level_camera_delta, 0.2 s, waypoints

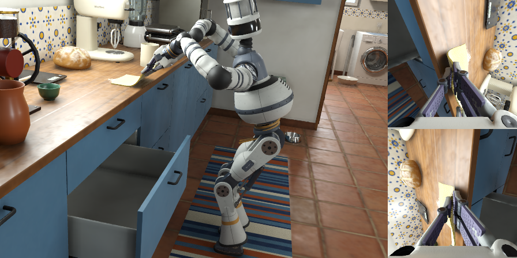R -135 371 1840, -71 68 15, 67 73 -14, 3. L -170 373 1673, -66 68 32, -62 -73 30, 3. Camera 1363, 3 35 94, 100 -9 0

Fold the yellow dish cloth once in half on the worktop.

R499456501500500501498 L498456501500500500497
